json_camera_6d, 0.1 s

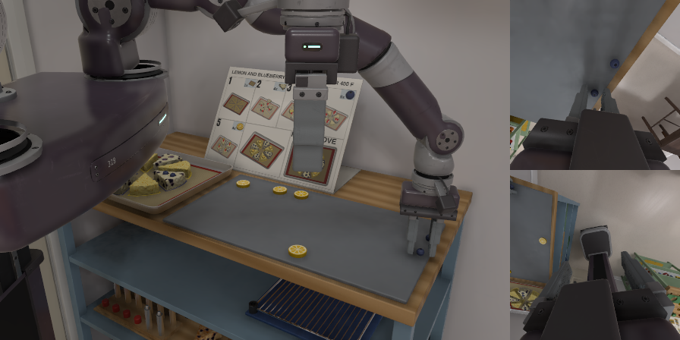R 57 -30 491, 1 93 37, -11 37 -92, 94. L 315 146 850, 0 93 37, 96 9 -25, 28. Base. Camera 480, -1 -93 -37
{"right": {"position": [0.057, -0.030, 0.491], "rotation": [0.994, 0.034, -0.101, -0.107, 0.370, -0.923], "gripper": 0.094}, "left": {"position": [0.315, 0.146, 0.850], "rotation": [0.267, -0.358, 0.895, 0.964, 0.095, -0.249], "gripper": 0.028}, "base": [0.000, 0.000, 0.000]}

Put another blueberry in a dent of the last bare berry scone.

{"right": {"position": [0.058, -0.030, 0.491], "rotation": [0.994, 0.033, -0.101, -0.107, 0.371, -0.923], "gripper": 0.094}, "left": {"position": [0.316, 0.146, 0.850], "rotation": [0.267, -0.358, 0.895, 0.964, 0.096, -0.249], "gripper": 0.012}, "base": [0.000, 0.000, 0.000]}
